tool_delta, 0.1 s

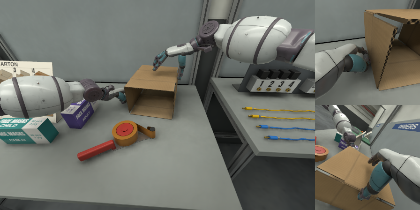R 55 266 625, -30 95 6, -93 -30 19, 119, tips 22 -10 152, 30 130 154, 6 130 154. L -166 465 589, 51 86 -2, -8 3 -100, 0, tips 45 -96 118, 42 -135 150, 8 -50 81. Base. Head 0 38. Camera 466, 0 62 79, 100 0 0

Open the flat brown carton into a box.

R501502501502500500499t500502500i500500500m500500500 L509502506500503501500t500499499i500500500m500500500 B500500500 E501500
